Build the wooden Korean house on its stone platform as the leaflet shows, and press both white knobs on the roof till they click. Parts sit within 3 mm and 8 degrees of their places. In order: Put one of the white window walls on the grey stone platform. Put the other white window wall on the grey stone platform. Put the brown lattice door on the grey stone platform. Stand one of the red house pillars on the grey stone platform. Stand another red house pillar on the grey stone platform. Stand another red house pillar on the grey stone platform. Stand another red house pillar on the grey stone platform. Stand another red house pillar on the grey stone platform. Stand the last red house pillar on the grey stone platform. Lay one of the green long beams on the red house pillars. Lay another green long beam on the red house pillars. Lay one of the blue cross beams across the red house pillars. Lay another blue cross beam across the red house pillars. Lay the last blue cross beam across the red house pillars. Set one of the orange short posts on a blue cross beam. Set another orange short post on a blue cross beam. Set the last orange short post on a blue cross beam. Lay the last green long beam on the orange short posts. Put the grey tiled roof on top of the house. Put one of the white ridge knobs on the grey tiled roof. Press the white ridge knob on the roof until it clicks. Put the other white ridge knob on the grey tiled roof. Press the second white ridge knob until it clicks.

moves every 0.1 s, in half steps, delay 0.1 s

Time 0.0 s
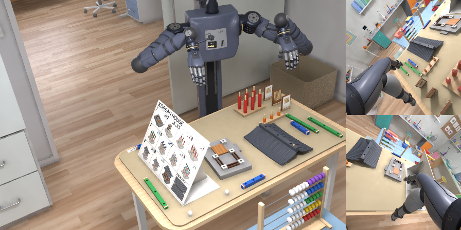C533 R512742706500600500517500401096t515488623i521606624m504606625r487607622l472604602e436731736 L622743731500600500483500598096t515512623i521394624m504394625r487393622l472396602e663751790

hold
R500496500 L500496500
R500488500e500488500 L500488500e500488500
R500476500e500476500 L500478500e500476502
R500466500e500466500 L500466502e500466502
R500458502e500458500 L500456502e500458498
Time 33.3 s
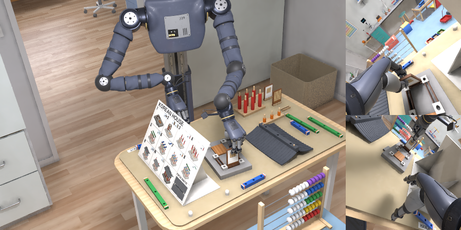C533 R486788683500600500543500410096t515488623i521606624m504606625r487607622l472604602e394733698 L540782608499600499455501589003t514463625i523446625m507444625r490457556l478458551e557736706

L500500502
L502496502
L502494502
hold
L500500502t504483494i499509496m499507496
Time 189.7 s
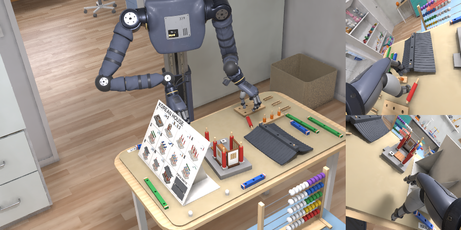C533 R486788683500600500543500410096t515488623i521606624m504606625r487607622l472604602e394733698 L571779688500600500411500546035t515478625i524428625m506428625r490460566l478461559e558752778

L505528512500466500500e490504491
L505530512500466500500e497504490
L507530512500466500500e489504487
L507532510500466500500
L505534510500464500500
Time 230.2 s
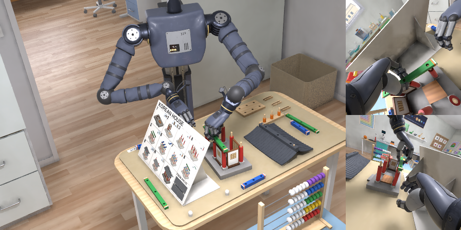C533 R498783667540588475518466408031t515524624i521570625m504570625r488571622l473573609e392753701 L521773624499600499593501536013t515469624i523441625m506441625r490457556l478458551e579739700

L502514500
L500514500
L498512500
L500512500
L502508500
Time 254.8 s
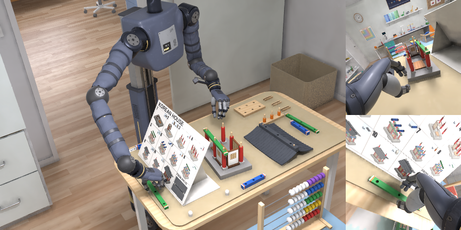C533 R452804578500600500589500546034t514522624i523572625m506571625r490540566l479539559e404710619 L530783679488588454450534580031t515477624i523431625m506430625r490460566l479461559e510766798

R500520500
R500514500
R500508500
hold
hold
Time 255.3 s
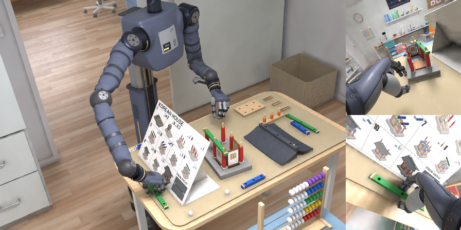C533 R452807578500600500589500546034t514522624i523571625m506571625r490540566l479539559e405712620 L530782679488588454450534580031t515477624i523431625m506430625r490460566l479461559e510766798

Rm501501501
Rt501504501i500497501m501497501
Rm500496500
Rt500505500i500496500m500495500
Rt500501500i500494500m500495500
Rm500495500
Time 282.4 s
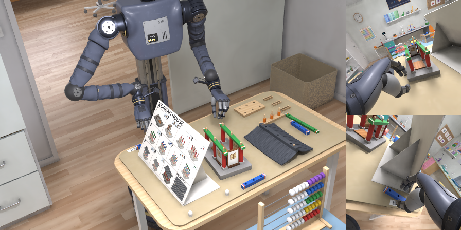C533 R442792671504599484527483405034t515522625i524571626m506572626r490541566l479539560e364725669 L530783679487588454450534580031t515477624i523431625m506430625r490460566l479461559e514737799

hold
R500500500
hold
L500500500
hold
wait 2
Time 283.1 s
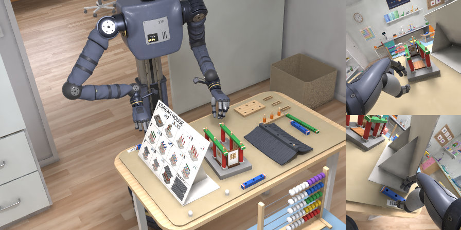C533 R441792669504599484527483405034t515522625i524571626m506572626r490541566l479539560e362723668 L530783679487588454450534580031t515477624i523431625m506430625r490460566l479461559e514737799

hold
R499510496
R499522489
R499532487500502500500
R500536485
R499530487
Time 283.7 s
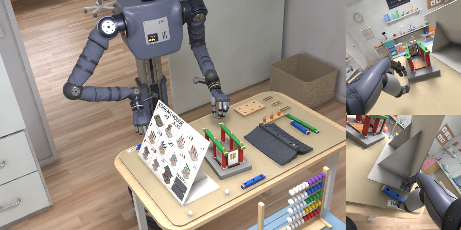C533 R441799667504599484526483405034t515522625i524571626m506572626r490541566l479539560e363725669 L530783679487588454450534580031t515477624i523431625m506430625r490460566l479461559e514737799

R500524492
R502524494e509506496
R502524494e511506497
R502522494e508506500
R501518498e506504502
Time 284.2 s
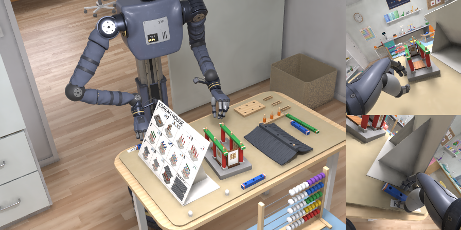C533 R441805665504599484526483405034t515522625i524571626m506572626r490541566l479539560e365726668 L530783679487588454450534580031t515477624i523431625m506430625r490460566l479461559e514737799

hold
hold
hold
Rt500504500i500495500m500495500
Rt500512500i500487500m500487500
Ri500487500m500487500
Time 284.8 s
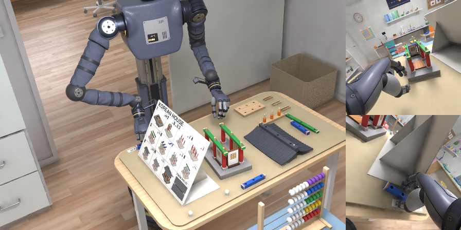C533 R441806665504599484526483405032t515523624i524570626m506571626r490541566l479539560e366726669 L530783679487588454450534580031t515477624i523431625m506430625r490460566l479461559e514736799

Rt500511500i500493500m500494500
Rt501501499m500498499
Rt501506497i499496498m500497497r500500499l500500499
Rt502511496i498493497m499493497r500500497l500500497
Rt502515495i498492497m499493497
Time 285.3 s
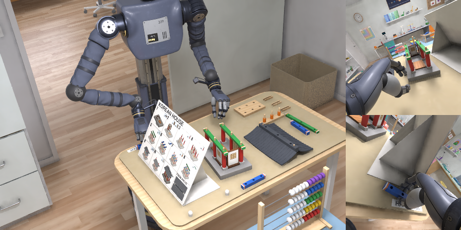C533 R441806665504599484526483405015t515531625i524561626m507561626r490541565l479539559e366726669 L530783679487588454450534580031t515477624i523431625m506430625r490460566l479461559e514736799

Rr500500497
Ri499493498r500500497l501501498
Rt501514496l501501498
Rr500500497l501501498
Rr500500497l500500498
hold
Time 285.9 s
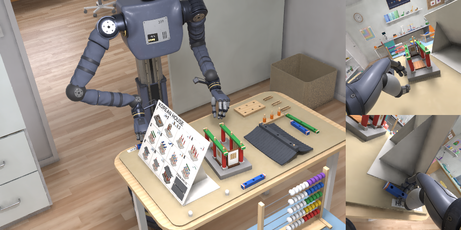C533 R441806665504599484526483405013t515532624i524560625m506560625r490541560l479540555e366726669 L530783679487588454450534580031t515477624i523431625m506430625r490460566l479461559e514736799

R500496500r500501497l500500498
R500490500
R500486500
R499484502r499501499l500501499
R499482504
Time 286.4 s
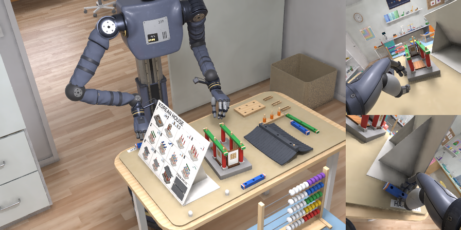C533 R441804665504599484526483405013t515532624i524560625m506560625r491541557l479540552e365726668 L530783679487588454450534580031t515477624i523431625m506430625r490460566l479461559e514736799

R499482504
R499486502
R499490502
hold
R500498500
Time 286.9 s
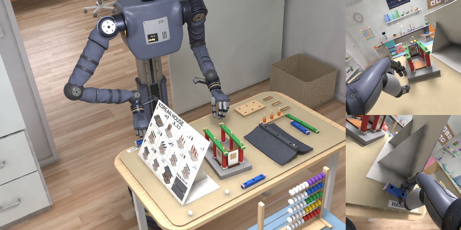C533 R441801665504599484526483405013t515532624i524560625m506560625r490542556l478541552e364725668 L530783679487588454450534580031t515477624i523431625m506430625r490460566l479461559e514736799

hold
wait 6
R507486512
R514472525
R529462531e519514499
R541460530500498500500e532520497
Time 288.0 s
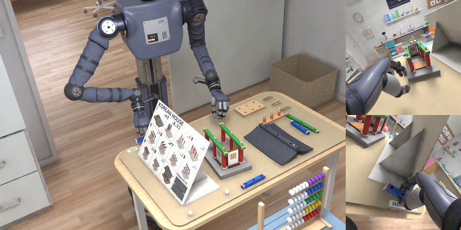C533 R442798668504599484526483405013t514532624i524560625m506560625r490542556l478541552e364725669 L530783679487588454450534580031t515477624i523431625m506430625r490460566l479461559e514736799

R558464524502494501500e543526493
R565472518504492501500e552528494
R570480516504492501500e558528493
R570484516504492501500e561526496
R568480515503492503500e561522496
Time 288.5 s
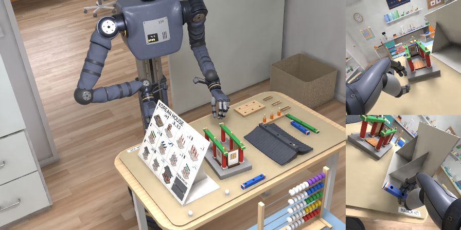C533 R457789674504599486531485406013t514532624i524560625m506560625r490542556l478541552e376732668 L530783679487588454450534580031t515477624i523431625m506430625r490460566l479461559e514737799

R566476510504494501500e561518496
R564468501504494501500t500514496m500495498r500501499l500501499
R562460495
R560454486502496501500
R558454479502496501500
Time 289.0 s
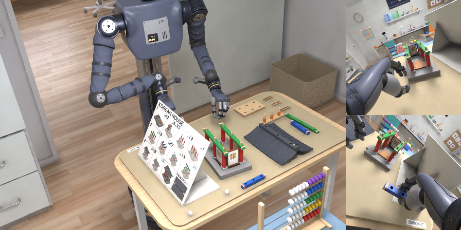C533 R475782676503599489536489407013t514532624i523560625m506560625r490543556l478542551e393737666 L530783679487588454450534580031t515477624i523431625m506430625r490460566l479461559e514736799

R556454476e556492478
R556454478
R555454476
R554456471499498498500
R552460469
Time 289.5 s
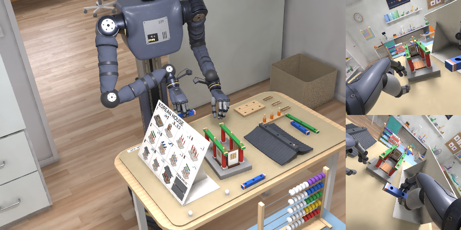C533 R490769670503599490538490408013t513532624i523560625m506561625r490543556l478542551e407735662 L530783679487588454450534580031t515477624i523431625m506430625r490460566l479461559e514736799

R551462467
R555470461498500499500e549480482
R559480460e548478484
R561490461497500497500e546482492
R562496465495500496500e542486497
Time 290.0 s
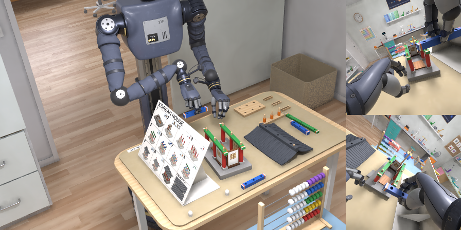C533 R505761660504599489538488408013t513532624i523560625m506561625r490543556l478542551e420731658 L530783679487588454450534580031t515477624i523431625m506430625r490460566l479461559e514736799

R563502468495500496500t503514496e544488500
R563506468495498496500e543488502
R553520465495498496500e531492502
R539530465495500495500e518496503
R519532476
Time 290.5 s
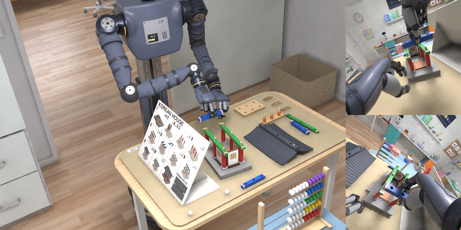C533 R522762651506599485539484409013t514532624i524560625m506561625r490543556l478542551e431727658 L530783679487588454450534580031t515477624i523431625m506430625r490460566l479461559e514737799

R505528489
R501518498
hold
R500500500
hold
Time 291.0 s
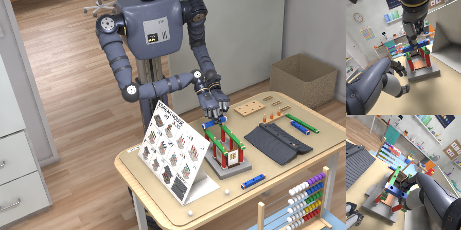C533 R525768648508598484538482409013t514532624i524560625m506561625r490543556l478542551e432728659 L530783679487588454450534580031t515477624i523431625m506430625r490460566l479461559e514737799

hold
hold
R498500499
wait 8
Re503490490
Re507472475
Re510458463
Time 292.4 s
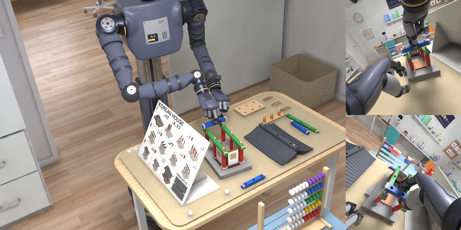C533 R525768648508598484538482409013t514532624i524560625m506561625r490543556l478542551e432727658 L530783679487588454450534580031t515477624i523431625m506430625r490460566l479461559e514737799

Re515450461
Re517448463
Re514458473
hold
hold
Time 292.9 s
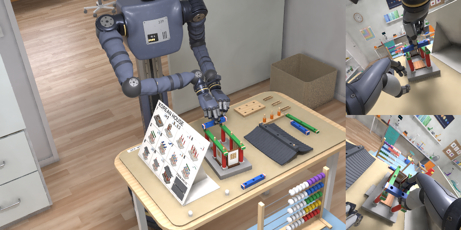C533 R525768647508598483538481409013t514532624i524560625m506561625r490543556l478542551e436715649 L530783679487588454450534580031t515477624i523431625m506430625r490460566l479461559e514737799

R500500500501500502500
R498500499501502502500
R501500498503504503500
R500502500503506503500
R500502500503506503500
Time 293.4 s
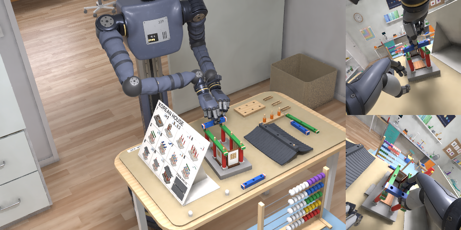C533 R524768647506599485537484409013t514532624i524560625m506561625r490543556l478542551e436715649 L530783679487588454450534580031t515477624i523431625m506430625r490460566l479461559e514737799

R500502500503506503500
R500502500504504501500
R500500500502502501500
hold
hold
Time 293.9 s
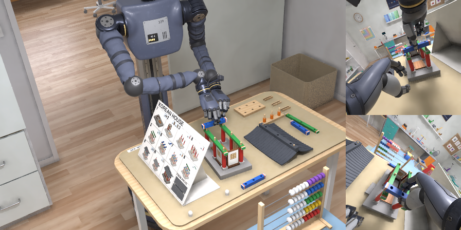C533 R524769647504599487533487407013t514532624i524560625m506561625r490543556l478542551e438715650 L530783679487588454450534580031t515477624i523431625m506430625r490460566l479461559e514736799

R500500500
hold
hold
R500500500
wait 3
R500500500
R502502501
R502504501
R500504500
R500504500
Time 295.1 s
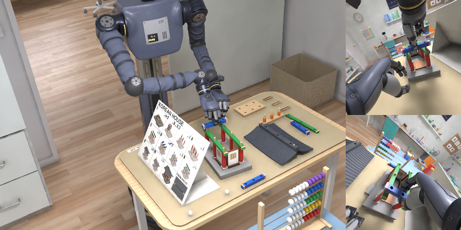C533 R525769647504599487533487407013t514532624i524560625m506561625r490543556l478542551e438715650 L530783679487588454450534580031t515477624i523431625m506430625r490460566l479461559e514736799

R500506500
R500506500
R498506499
R498504499
R500504500
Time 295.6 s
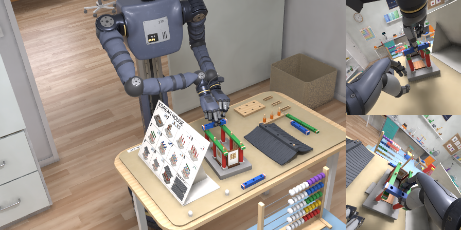C533 R525771647504599487533487407013t514532624i524560625m506561625r490543556l478542551e438716651 L530783679487588454450534580031t515477624i523431625m506430625r490460566l479461559e514736799

hold
hold
R500500500
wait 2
R500502500
R500506500
R499508502
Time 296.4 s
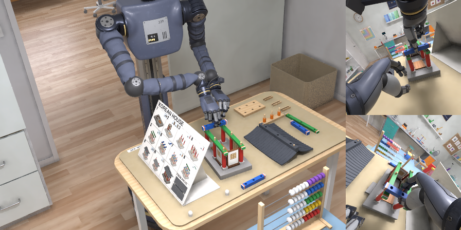C533 R525772647504599487533487407013t514532624i524560625m506561625r490543556l478542551e438716651 L530783679487588454450534580031t515477624i523431625m506430625r490460566l479461559e514736799

R500508500
R498508499
R498506499
hold
hold
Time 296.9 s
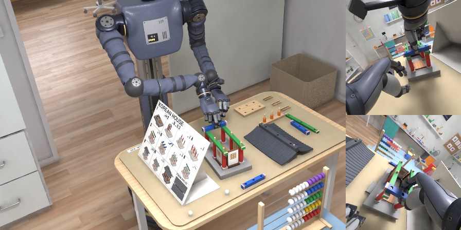C533 R525773647504599487533487407013t514532624i524560625m506561625r490543556l478542551e438717652 L530783679487588454450534580031t515477624i523431625m506430625r490460566l479461559e514736799

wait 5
Rt501508498i499496498m500497499
Rt500501500i500499500m500499500
Rt500499500i500501500m500501500
Rt500497500i500503500m500503500
Rt500496500i500504500m500504500
Rt500493500i500509500m500508500r500499502l500499501
Rt501495500r500499504l500499503
Ri500505500r500498507l500499504
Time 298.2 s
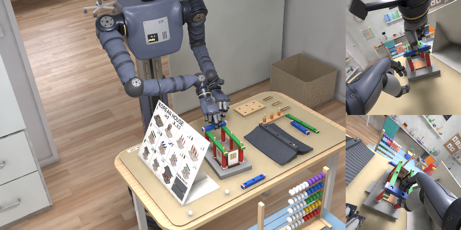C533 R525774647504599487533487407026t514526624i524567626m506567626r490542556l478542551e438717652 L530783679487588454450534580031t515477624i523431625m506430625r490460566l479461559e514737799

Rl501498506
Rr500499503
Rr500500502l500500503
Rr500500502l500500502
Rr500500502
Rr500500502
Rr500500502
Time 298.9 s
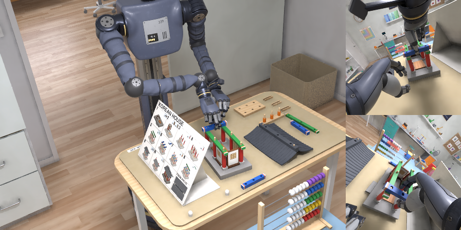C533 R525774647504599487533487407031t515524624i524570626m506570626r490540565l478540559e438717652 L530783679487588454450534580031t515477624i523431625m506430625r490460566l479461559e514736799

R500496500l501499501
R499486502
R499474504e503486490
R499466504
R499464504
R499472504
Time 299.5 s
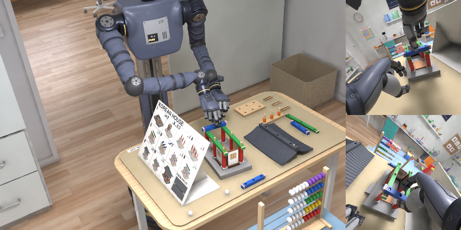C533 R524768648504599487533487407031t515524624i524570626m506570626r490540566l479539560e438715650 L530783679487588454450534580031t515477624i523431625m506430625r490460566l479461559e514736799

R501484502
R500494500
R500498500
hold
hold
